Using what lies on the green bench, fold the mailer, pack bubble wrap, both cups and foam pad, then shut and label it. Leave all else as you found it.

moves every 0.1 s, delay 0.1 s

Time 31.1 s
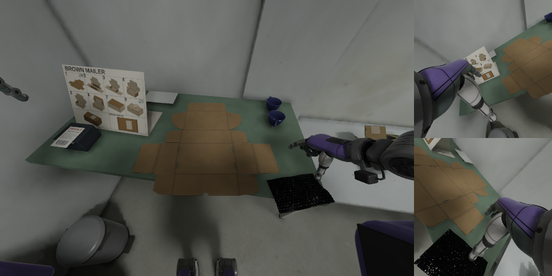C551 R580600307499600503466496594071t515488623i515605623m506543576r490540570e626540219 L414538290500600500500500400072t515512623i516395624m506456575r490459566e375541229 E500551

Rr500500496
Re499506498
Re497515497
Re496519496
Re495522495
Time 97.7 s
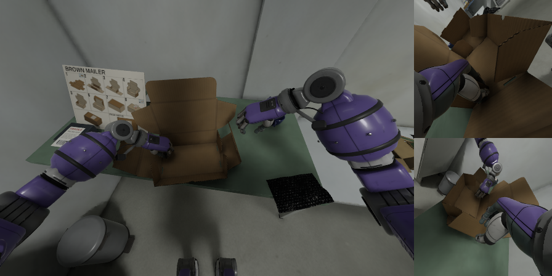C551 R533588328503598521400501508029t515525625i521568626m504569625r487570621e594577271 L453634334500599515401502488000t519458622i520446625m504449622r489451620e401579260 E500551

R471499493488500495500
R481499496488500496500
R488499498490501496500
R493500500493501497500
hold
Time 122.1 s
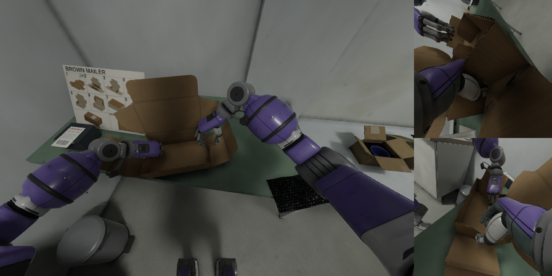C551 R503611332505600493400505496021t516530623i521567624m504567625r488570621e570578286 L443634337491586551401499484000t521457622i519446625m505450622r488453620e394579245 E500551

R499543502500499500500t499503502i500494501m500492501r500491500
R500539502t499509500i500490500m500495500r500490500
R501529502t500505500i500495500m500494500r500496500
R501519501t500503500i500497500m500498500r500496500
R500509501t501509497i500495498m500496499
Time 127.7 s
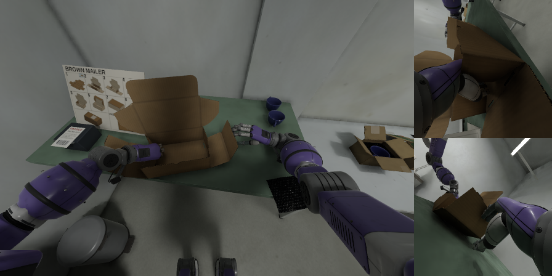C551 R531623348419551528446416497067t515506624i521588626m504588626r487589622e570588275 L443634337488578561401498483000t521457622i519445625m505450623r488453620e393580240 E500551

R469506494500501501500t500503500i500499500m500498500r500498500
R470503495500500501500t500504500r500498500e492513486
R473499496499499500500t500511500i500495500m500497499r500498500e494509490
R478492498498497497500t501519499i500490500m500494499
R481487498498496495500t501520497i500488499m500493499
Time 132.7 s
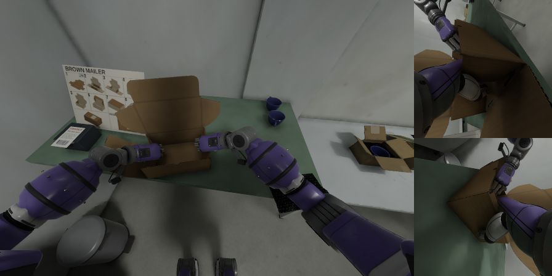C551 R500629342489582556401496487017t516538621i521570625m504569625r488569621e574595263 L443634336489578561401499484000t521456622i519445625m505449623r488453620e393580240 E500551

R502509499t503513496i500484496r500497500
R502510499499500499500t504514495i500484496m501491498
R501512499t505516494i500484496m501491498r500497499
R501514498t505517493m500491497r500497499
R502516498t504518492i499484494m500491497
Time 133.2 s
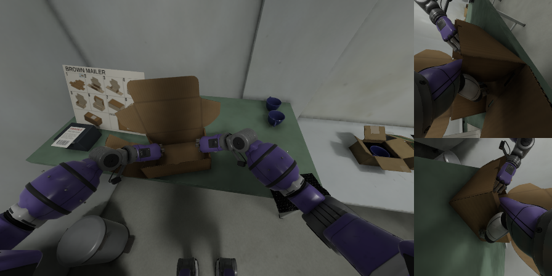C551 R501630342490581557401496489009t514540621i521563625m504564625r488565621e574595263 L443634337489578561401498484000t521456622i519445625m505449623r488453620e393580241 E500551

R501517498t504520492i499484494r500498500
R501516498t505520491i500484494m501492497r500498500
R501512499t506521490r500498500
R501508499t506522490i500486494m500493497r500498500
R501505499t506522489i499486494m500493497r500497500
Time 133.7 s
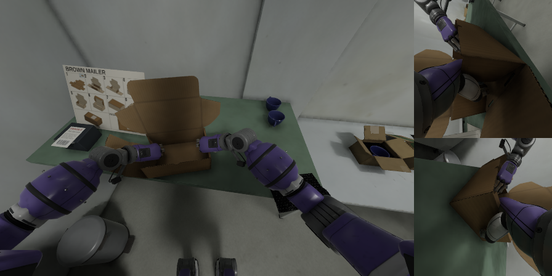C551 R501631342492582556401497490004t512541620i521559624m504561624r488563621e574595263 L443634337489578561401499484000t521456622i519445625m505449623r488453620e393580241 E500551

R501502499t506525488i499483493m500491496
R501500499t507526488r500496499
R500499499t507527487i499481492m501490496
R500499500t506528485i498480491m501489495r500495499
R500499500
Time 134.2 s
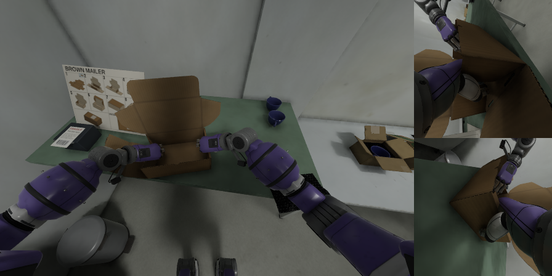C551 R501630341492582556401497489003t514542621i522559625m504561625r487562621e574595263 L443634336489578561401499484000t521456622i519445625m505449623r488453620e393580240 E500551

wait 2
R500500499500500501500t503519491i499486495m500492497r500496499
R500501498t501505498i500497499m500498499r500499500
R500504498t500501500i500499500m500499500
R499508499i500499500m500499500r500499500
R500512499
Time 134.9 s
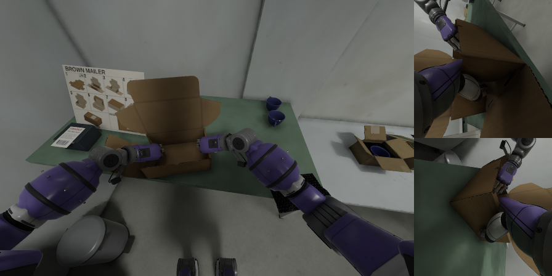C551 R501630341492582557401497490006t513539622i522560625m504561625r487562622e574595262 L443634336489578561401499484000t521456622i519445625m505449623r488453620e393580240 E500551

R500514499t501503499
R501516500m500499499
R501517500t502505498i500499499
R501518500501499500500t503506498
R501518500t504496502i499501500m500502501r500499500
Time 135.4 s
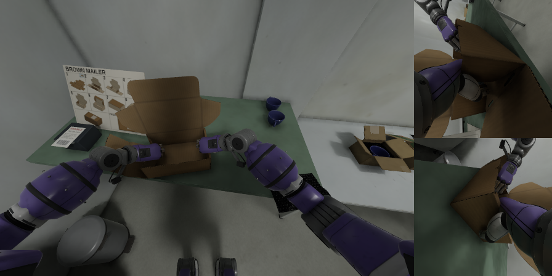C551 R500631341491583555401496490007t511537622i522559625m504560624r487561622e574595263 L443634337489578561401498484000t521456622i519445625m505449623r488453620e393580241 E500551

R502518500t504500501i499499500m500500501r500495500
R502518501t504506499i499496499m500498500
R502518501t502513496i499493498m500496498
Rt502510497i499496499m500498499r501496499
R503518501t502507498
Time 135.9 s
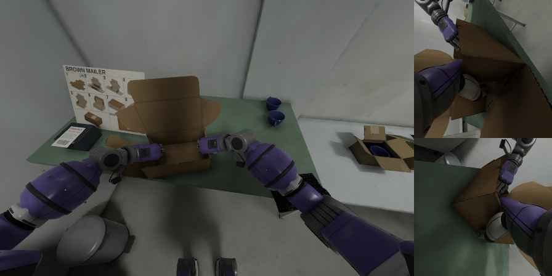C551 R500632341491584554401496490006t514536623i520556624m504559624r487558622e573595263 L443634337489578561401499484000t521456622i519445625m505449623r488453620e393580241 E500551

Rt502505499i500499500
R503517501t501503499i501500500m500501500r500497499
Rt501501500m500501501
Ri500501501
Rt501500500
Rt501502500 L500510498t499481491i501515494m500503498r500501500
R504514501t502506498i500497499m500499499 L500505498t499493497i501505498m500501499
R505510500t502510497i500495498m500498499 L500500498t500501500i500499500m500499500r500499500
R505507501t503517494i500491496m500496498r501495498 L501498499m500499500r500498500
R504505501t504525489i499487494m500494497r501494498 L501496500
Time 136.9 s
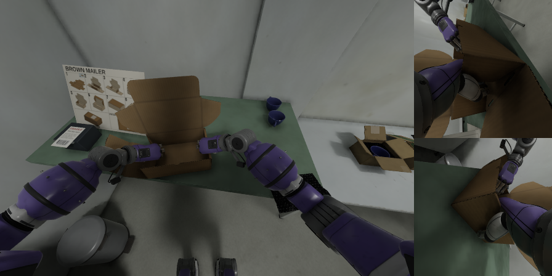C551 R501632340492584554401496490006t515536623i521557625m504559624r487559623e574595262 L443633336488578561401498484000t522458622i519443625m504448624r488453620e393579240 E500551

R504504501m500494497 L501490501t499500500i499500500m500499500r500498500
R503505501503500501500t503525489i499486494m500493497 L501481501t499503500i499497500m500496500r500496500
L501468501t496513501i501489499m500488501r500483501
R500505500t502524489m500494498 L500457500t494517501i502490499m500488501
Rt502522490i499487495m500495498 L500453500t495513501i502494500m500491501r500487501
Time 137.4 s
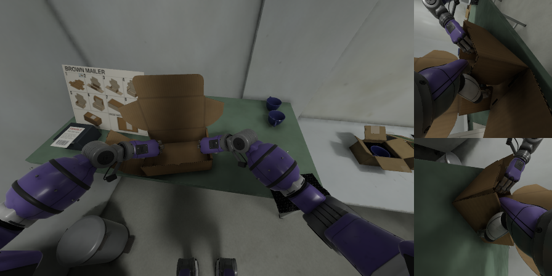C551 R502632341492583555401497490004t515538623i521556624m504557624r487557622e575595262 L443622336488577562401498484014t520466623i519436625m504439624r488441621e389575240 E500551

Rt502524489i499486494 L500450501t497505501
R500503500t503526488r501494498 L501451502t499500501
R501501499 L499459502499500499500t499498500i501501500
R507501499502501501500t502526488 L489474499497500493500t500495499
R516502498502502501500 L480488496494499487500t500498500i500501500m500501500r500501500
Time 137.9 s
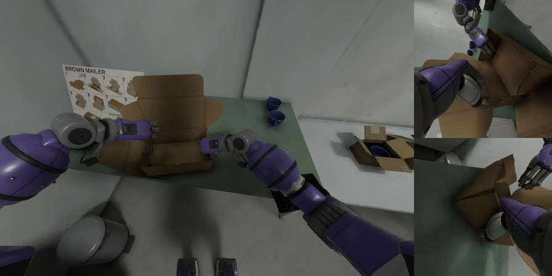C551 R502631340492583555401497490004t516537623i522556625m504557624r488557622e576595261 L443598336490578562401500484026t515474624i521433625m504433625r488433621e384564242 E500551

R527503496502503501500 L475495495492498484500t500495499i500502499
R535503495502504501500t502525489m501495498r500496498 L475497495492498484500t500501500i500501500
R542503494501505501500 L475500496492498485500t500498500i500502500r500501500
R543503494501506501500 L475504496492498485500t501491498i500505499m500502499r500502500
R541503495501505500500t499523489m500496498r500499500 L478511498492498484500t500501500i500499500m500499500
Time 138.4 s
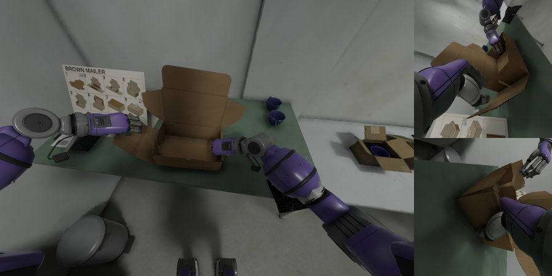C551 R516631338495583556400496497004t517538623i522557625m504556624r488554621e585593255 L432595333509585552405522480021t515471624i521435625m504434625r488434621e380559237 E500551

R536503495501504500500 L482517500492498484500t500495499i500503500m500502500
R527503497501503500500 L487521502492498484500t501489496i500507498m500505499
R517503499501502500500t499520491i498487495m500497498 L491523502492498485500t501485495i499510497r500501500
R509505500501502498500t498517493i498489496m500498499 L494525502491498485500t501484494i499510496m500506498
R504507500501502497500t498515494i498490496r500499500 L496525502491498485500t500493498i500505499m500504499
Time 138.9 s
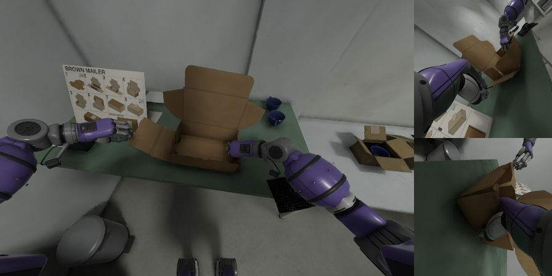C551 R532632336500583556400496505004t517538623i522557625m504556624r487555622e595589248 L424604333533586540416546472001t517457620i521443623m504439624r488436621e385569237 E500551

R501509500501502497500t498514495i499489496m500498500 L499525501492498485500t500497500i500503500m500502500
R501510500502502497500t498513495i500490496 L501523501493498486500t499516506i501493503m500495503
R501510500502501497500t498513495m500498499 L503519500494499490500
Rt501513496i499493498r501496499 L504513500497499494500m499492503
Rt501514495i499493498 L504507500m499493503
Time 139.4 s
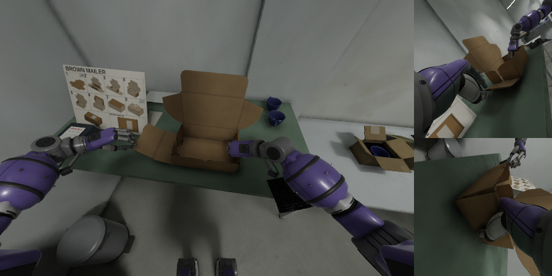C551 R533632337507583555400502510005t516537624i521556624m504556624r487555622e594590249 L424615333553579530430561462010t515465624i521439625m504441624r488436621e393579242 E500551

R503510500t501516494i499493497 L503503501499500500500m499493503
Rt501515494r500498499
Lm500495502
Rt501516494
Rt501519493i500491497m500498499r500497499
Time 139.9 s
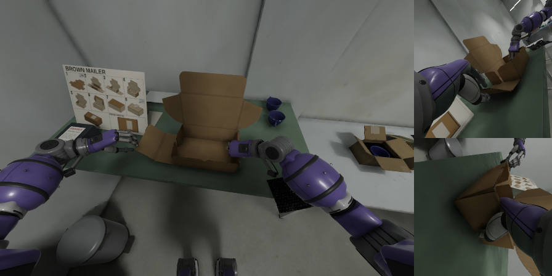C551 R533632337508583555401503510005t516536624i520556624m504556624r488555622e594591249 L424616333555578530432563461018t515469625i521437626m503437625r488436621e394580243 E500551

hold
Rt502520492i500490496m500497499 L500502502t500499500i500501500m501496502
L490505509500500501500m501497502
Rt501519493i499491496m501498499 L483510516500499502500r499501500
Rt501518493i499491497 L485517520m500501500
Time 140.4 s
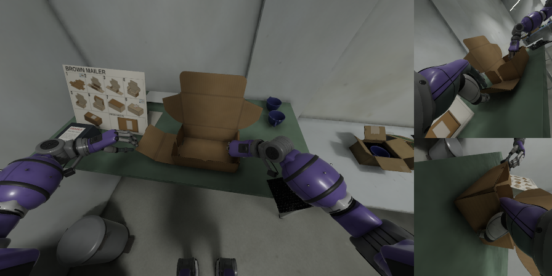C551 R533632337508583555401503510004t516536623i522556624m504556624r487554622e594591249 L423617334555578530432562461018t515469625i521438626m504435627r488436621e395580245 E500551

Rt501517494 L493523520500499502500m499504499
L506525518m499504499
L517523515m500502499
Rt501516494i499492497m500499499r501498499 L528512512500504501500m500501499
Rt501516494i499493497 L536498509500508501500
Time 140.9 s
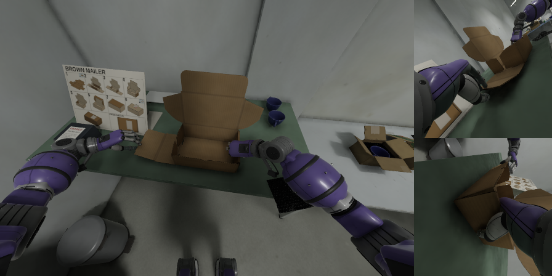C551 R533632337507583555400502510005t516536624i521556625m505556624r487554622e594590249 L421628343553579531432561460014t515469625i521438626m504441625r487437621e403582258 E500551

Rt501515495 L533480509499509501500
L527468508500509500500t500501499i500498500m500497500r501498501e496492506
Rt501517494i500492497r500497499 L522468505500508499500m500498500
Rt501518494m500498500 L521472503501507498500t500502500m500498500r500498500
Rt501518493 L522477502501508497500t500507500i500494500m500494500r500494500
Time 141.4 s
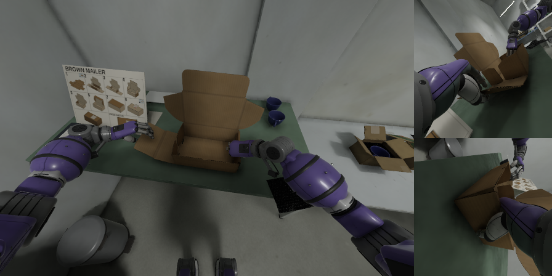C551 R533632337507583555400502509005t516536624i521556625m505556623r488554622e594590249 L438617346557579522426561472019t515470624i521436626m504436625r488436622e404580263 E500551

Rr500498499 L523481502500509497500t500503500i500497500m500497500r500497500
Rt501517494 L523487502500510498500t501507500i500493500m500493500r500493500
R501510500502500500500t501516494m500499499 L524491502500511499500t501502500i500498500m500498500r500498500
L525495503500511499500t501508500i500493500m500493500r500494500
Rt501515495i499493498 L527498504500512499500t500504500i500498500m500498500r500498500
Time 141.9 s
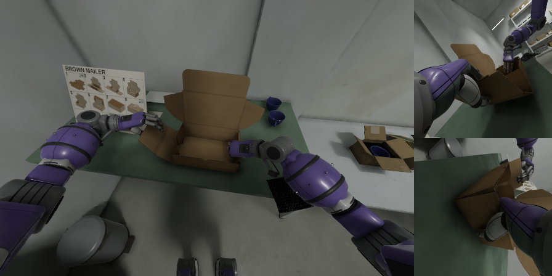C551 R534632337507583555400502510004t516536624i521556625m505556624r487554622e594590249 L451608347563577512425564486033t515478624i521430626m504430625r488429622e409579271 E500551

Rm500499500 L528501504500512500500t500509500i500493500m500493500r500493500
Ri499493497 L526504503500510502500t500504500i500498500m500498500r500498500
L520508502504507501500t501508499i500493500m500493500r500493500
Rt501514495i500494497 L513510502507504500500t501512499i500489500m500489500r500489500
L506507501506501499500t501517499i500485500m500485500r500485500
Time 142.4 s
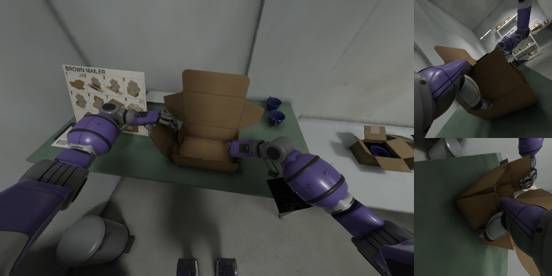C551 R533632337507583555401502510005t516536624i520556625m504556624r487554622e594590249 L462609347564577503423564501051t515488624i521423626m504423625r488422622e417577279 E500551

R501510500 Lt500521498i500483500m500483500r500481499
Rt501516494i500493497 L501501501500500500500t500517498i499485499m500483500r500483499
Rt501517493i499492497 Lt499506500r500490500
Rt501518493m500498499 Lt499498501i500495499r500496500
hold
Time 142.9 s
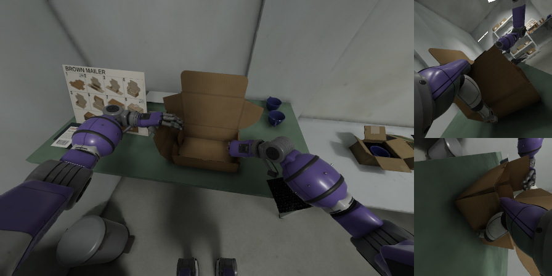C551 R533632337508583555401502511005t516536624i521556624m504556624r487554622e594591249 L464611348564576506423564505096t515513623i521399625m504397626r487397622e418578279 E500551

Rt502519493i500491497r501497499
hold
hold
R501506500t502522491i499489496m500497499 L491504503503498499500
R502504499t503527488i499487494m500496498r500496498 L480505503505496497500t500494501i500505501m500502500r500503500
R506503497i499486494 L472497493503494498500m500504500r500505500e478503480
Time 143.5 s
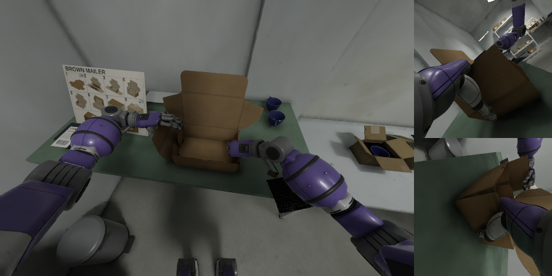C551 R533632337508583555401502510004t516536624i521556625m504556624r488554622e594590249 L461612348565575509424565505096t515509624i521397625m504397626r487396622e418578278 E500551

R511503494t502528488i499485494m500494498r501495498 L468488481500493500500t500493501i500507501m500507500r500507500e466504465
R519503489t502527489 L461491479497490501500t500490500i500510500m500511500r500511500
R524503486t501525489m500495498r501497499 L455502484496487501500t500489500i500510500m500512500r500512500
R525503486t500522490i499486494m500496498r500498499 L458513490495485501500t500490500i500509500m500512500r500512500
R522503488501499500500t499519492i500487495m500498498r499500500 L468519493495485501500t500489500i500510500m500512500r500512500
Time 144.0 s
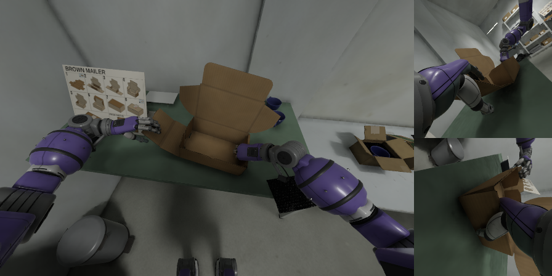C551 R543632331507583556401502510003t517538624i520557625m504555624r488551621e602586242 L439611341561576520424564487066t515493625i521413626m504413626r488413622e402579261 E500551

R517504492t498516494i500489496m500499499 L488525495495486501500t500489500i500510500m500512500r500512500
R510504496t498515494r500499500 L506528497495486501500t500490500i500510500m500512500r500512500
R505506499t498514495 L517525498496488501500t500491500i500512500m500513500r500512500
R503508500t499518493i499487495m501497499r501497499 L519518497498492501500t500491500i500514500m500513500r500512500e501509483
R502510500t501530485i499480491m501494497r501496498 L514510498499496501500t500490500m500506500r500505500
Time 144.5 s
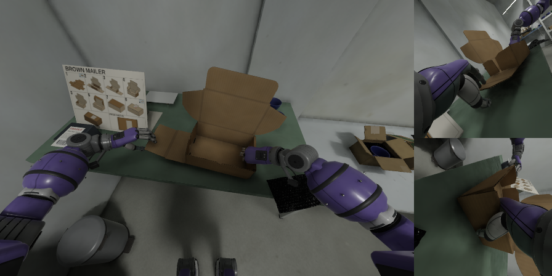C551 R547632329507583556400502509004t517537624i521557625m504555624r488552621e605583240 L440623339555579527429561466031t515478625i521431626m504433626r488433622e401585250 E500551

R502512500t502535481i499477489m501492496r501495498 L507505499t500490500i500507500m500506500r500505500
Rt503537480m500491496 L503501501t501491498i500508498m500505499
Rt503537480r500496498 Lt502481493i499514495m501509497r500509500
R502512500 Lt503477491i499514494m501511495r500505498
Lt502485494i500508497m501509496r501507497
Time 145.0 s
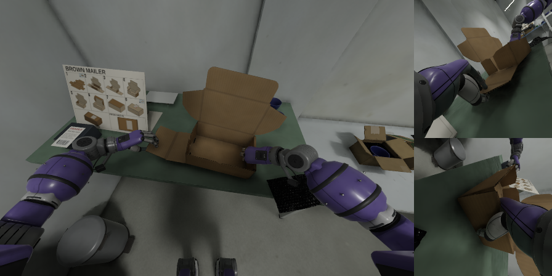C551 R547632329507583555400502509003t516538624i519556625m504554624r487551621e605583240 L443624339555579528429561465009t515465622i520446623m504438625r487436623e402585249 E500551

Lt501489497m500509497r501509496
Lm500510497r501508497
R502511500502499499500 L494500503t500494498i499503499m500505498r500504499
R502510500501499495500 L484500506t500498500i499500500m500500499r500499500
R501508500501499492500 L474502508t500497499i500502499m500502499r500501500
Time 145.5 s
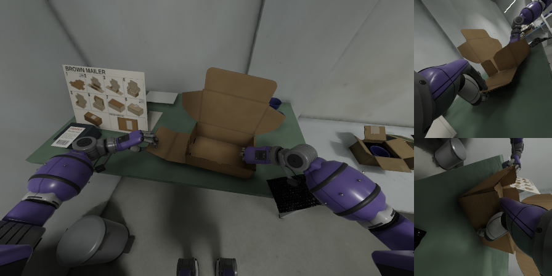C551 R547632329508583555401504509002t516538624i519557625m504555624r487551621e605583241 L442624339556578528429562466008t516465622i521446623m505438626r488436622e402586250 E500551

R500508501501499491500 L468505509i500504499
R501507501501500493500 L474509507499499501500t500494499i500501500r500505500
R502507500 L486514506t502485495i500504498m500505498r500506500
L496515504t503476489i499510495m500508496
L500510502t499507503i500496502m500502501
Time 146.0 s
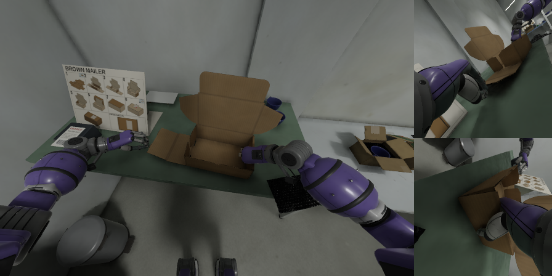C551 R547632329517583554401514509002t517538624i519557625m504554624r487551621e603584243 L430629342555579528429561465000t516455620i521447623m504444623r488442622e404584257 E500551

L501504501t500508503m500497502
Lt502492498i500506498m500501501
Lt500503502i500498501m500499501
Lt501491497i500504498m500503499
Lt500506503i501498502m500499501
Lt500498500i500501500m500501500
